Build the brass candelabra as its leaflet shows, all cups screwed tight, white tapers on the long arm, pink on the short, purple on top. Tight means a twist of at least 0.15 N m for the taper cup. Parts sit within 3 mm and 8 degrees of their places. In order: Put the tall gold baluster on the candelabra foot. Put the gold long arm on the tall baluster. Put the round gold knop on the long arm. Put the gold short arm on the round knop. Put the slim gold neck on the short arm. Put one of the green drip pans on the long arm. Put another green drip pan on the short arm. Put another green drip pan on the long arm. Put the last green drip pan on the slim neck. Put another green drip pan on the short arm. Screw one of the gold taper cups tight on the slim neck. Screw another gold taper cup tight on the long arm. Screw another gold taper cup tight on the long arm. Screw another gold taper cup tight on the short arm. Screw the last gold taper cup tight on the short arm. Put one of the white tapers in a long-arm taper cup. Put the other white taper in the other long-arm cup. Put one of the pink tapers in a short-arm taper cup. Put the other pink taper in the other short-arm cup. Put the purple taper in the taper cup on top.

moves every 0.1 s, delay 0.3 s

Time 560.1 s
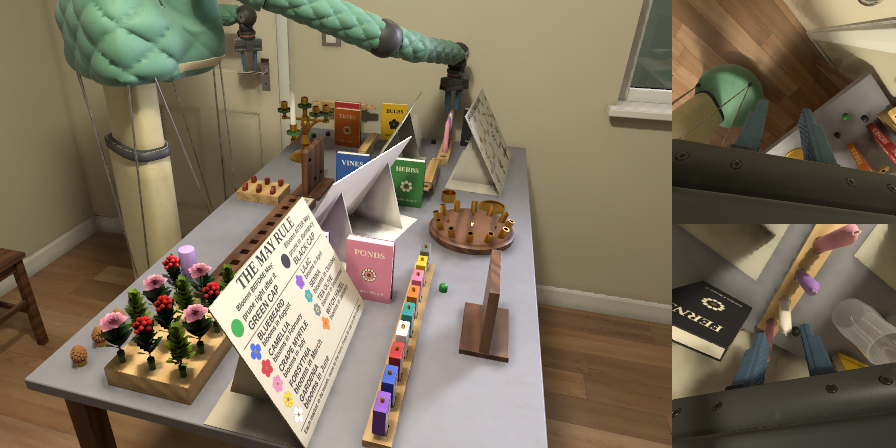C528 R618649772500600500412500452036e535562680 L408616821501600500596499527036e286556854

R498517497
R498510497
R498503498
hold
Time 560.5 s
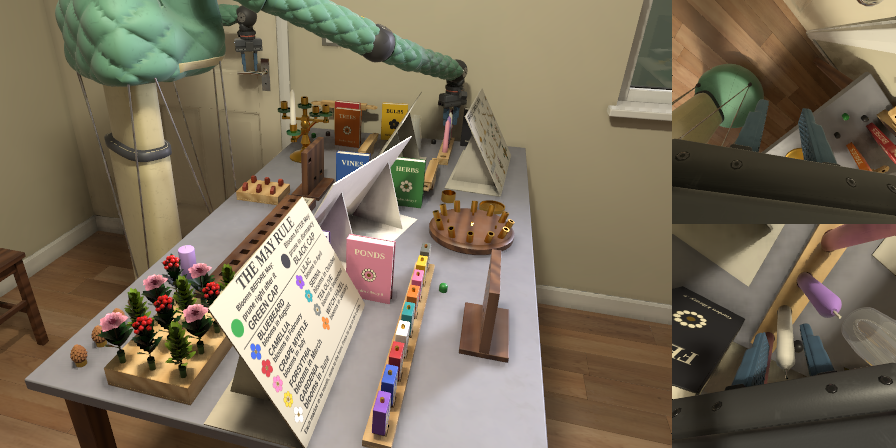C528 R618662772500600500412500452036e530566688 L408616821501600500596499527036e286556854

hold
R498497497500500500472
hold
hold
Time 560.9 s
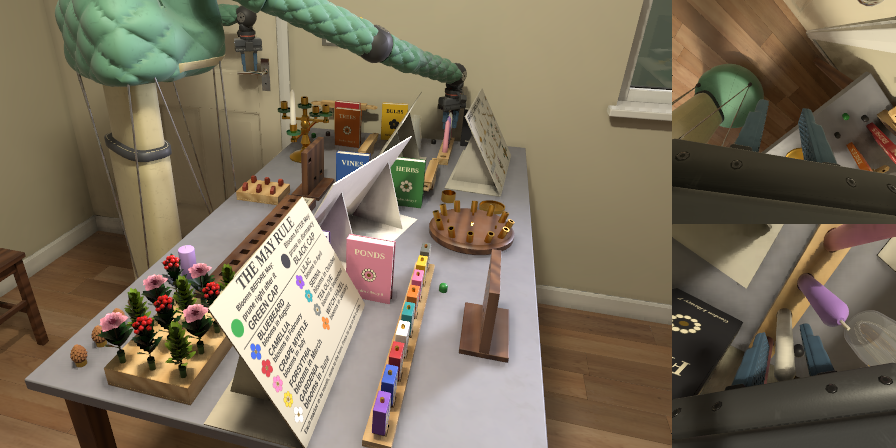C528 R618664772500600500412500452036e530566689 L408616821501600500596499527036e286556854

hold
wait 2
R499486498
R498473498
R498457497501499500500
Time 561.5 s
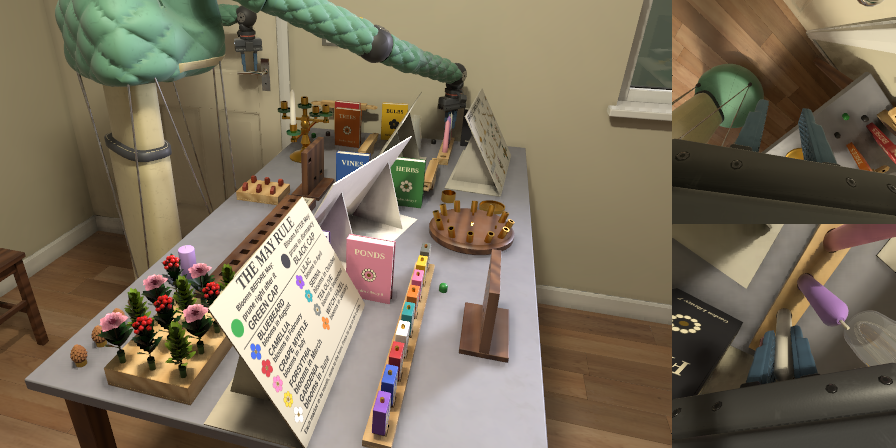C528 R618664772500600500412500452016e530566689 L408616821501600500596499527036e286556854

R496447497501497500500
R493437498500494500500
R486433500500492501500
R476437501500490501500
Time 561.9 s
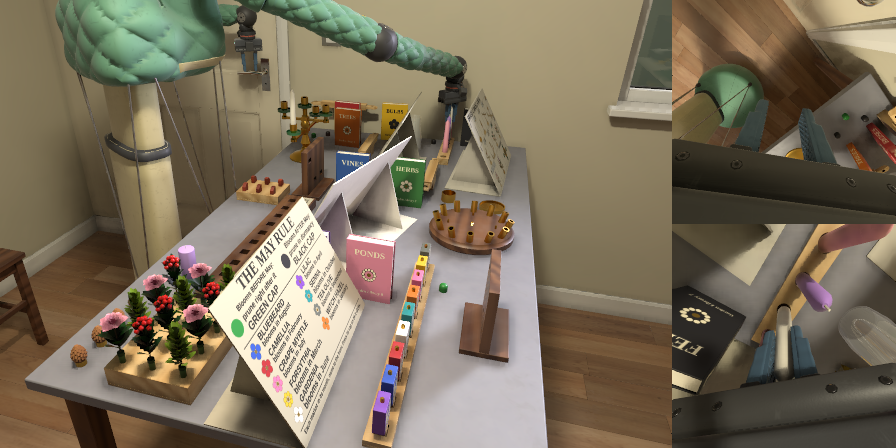C528 R618652772501600500413501451016e535562677 L408616821501600500596499527036e286556854

R467442500500489501500e508488482
R456450500500488501500
R448460499500488501500
R442469500500487501500
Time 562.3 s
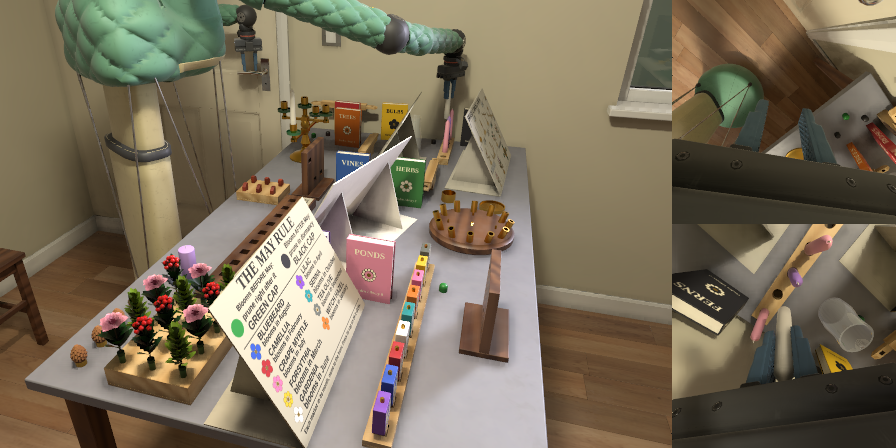C528 R613629772501600500418501443016e540555667 L408616821501600500596499527036e286556854

R437476501500487501500
R435485501500486501500
R433490502500486501500
R436496501499486501500
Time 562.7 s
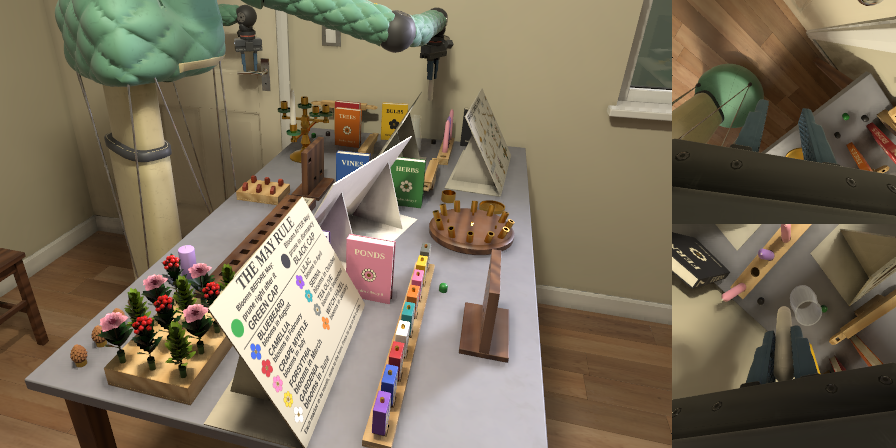C528 R592612772501600500429501429016e543552654 L408616821501600500596499527036e286556854

R436500501499486501500
R435503501500485501500
R436504501500486501500
R434505501500486501500
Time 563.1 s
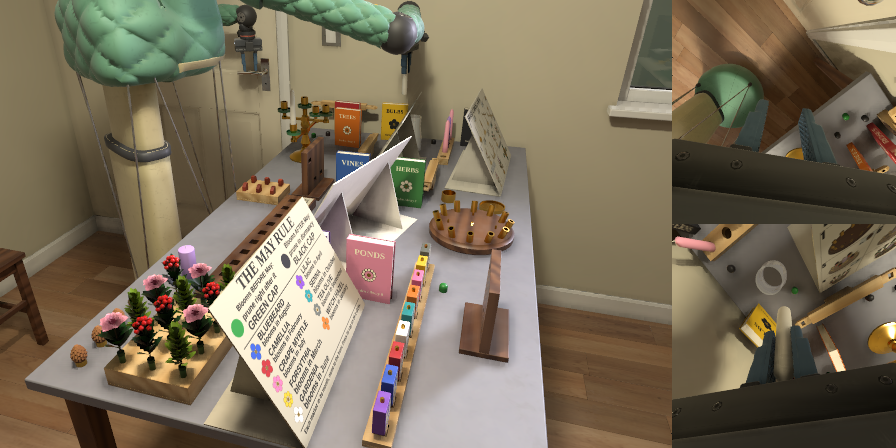C528 R566608773501600500444501417016e543553647 L408616821501600500596499527036e286556854

R434506501500486501500
R435506501500487501500
R434506502500487501500
R435505502500488500500
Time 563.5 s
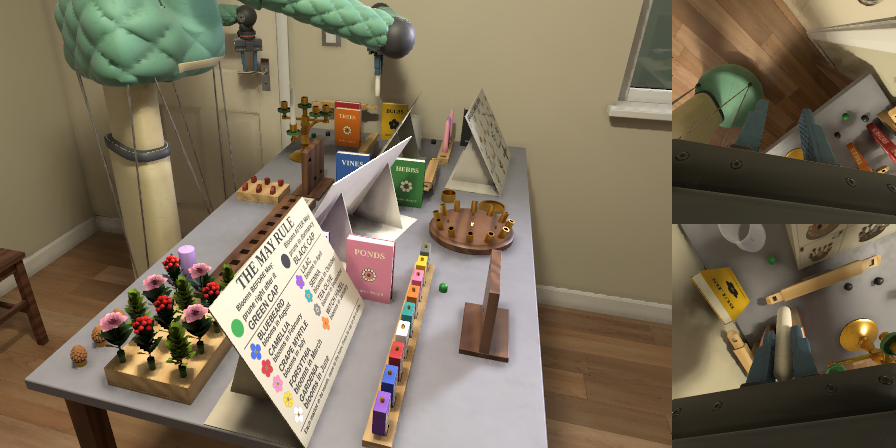C528 R536610774501600500465501406016e541557647 L408616821501600500596499527036e286556854

R436506501500489500500
R440506500500490501500
R445506499500491501500
R453505498500493500500
